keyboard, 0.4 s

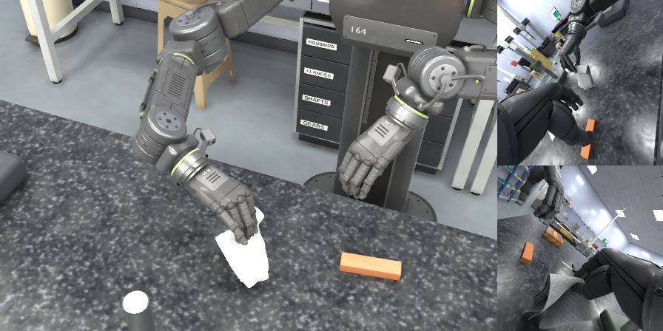R -3 722 602, 38 87 -32, 66 -49 -57, 0, tips 11 32 104, 19 42 105, 2 41 106, -11 38 102, -23 69 92. L 182 689 682, 0 100 0, 85 0 53, 49, tips 13 -8 104, 18 -70 105, 3 -70 105, -10 -70 102, -23 -72 92. Camera 836, 0 70 72, 100 0 0

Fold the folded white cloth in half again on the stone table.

R> a37 f20 w34 k1
